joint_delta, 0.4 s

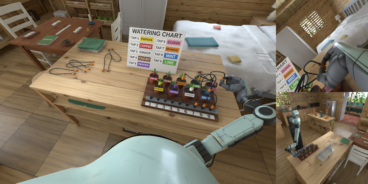R joints 52 36 80 71 -76 23, 678 -351 973, 56 80 -23, 82 -58 -1, 0, tips 22 42 128, 25 67 131, 8 54 76, -14 52 67. Torso joints 483. Base. Camera 102 18 1455, 59 15 -79, 25 -97 0

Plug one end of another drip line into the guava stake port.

R482485524495506510501t504514493i503485491m500501499r500500499 B500500500
